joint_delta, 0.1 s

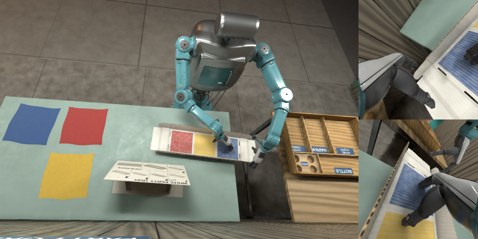R joints 56 0 -58 61 49 -55 -22, 545 79 815, 7 -1 -100, 42 91 2, 96, tips 16 -11 122, 21 106 124, 4 106 125. L joints 82 31 -86 54 77 -58 13, 634 258 860, -26 5 -97, -94 21 26, 96, tips 15 12 123, 21 -106 124, 4 -106 125. Torso joints 305. Base. Camera 960 -376 2076, -42 11 -90, 0 99 13

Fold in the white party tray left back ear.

R497492495467499503493491t503503501i500500500m499494502 L495483501469503501485500t500500500i500500500m500500500 T499 B500500500
